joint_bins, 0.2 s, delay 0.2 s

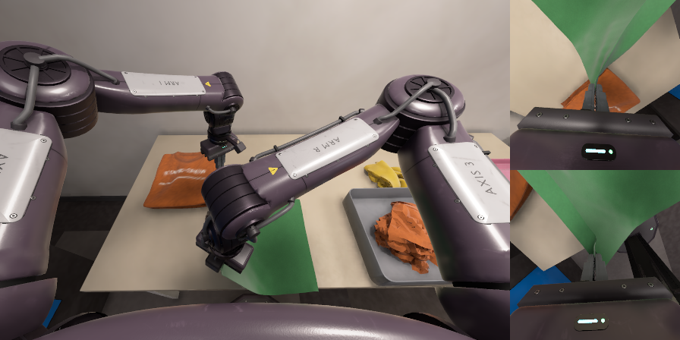R joints 100 5 -97 125 -70 -2 57, 253 83 238, 0 21 -98, -46 -87 -19, 2. L joints 109 11 -124 74 -75 25 11, 557 125 235, -5 13 -99, -68 73 13, 2. Torso joints 812. Base. Head 0 50. Camera 134 1 723, 64 0 -77, 0 -100 0

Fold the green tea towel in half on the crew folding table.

130 123 130 121 126 132 127 0 129 128 126 124 130 129 118 0 128 128 128 128 128 128
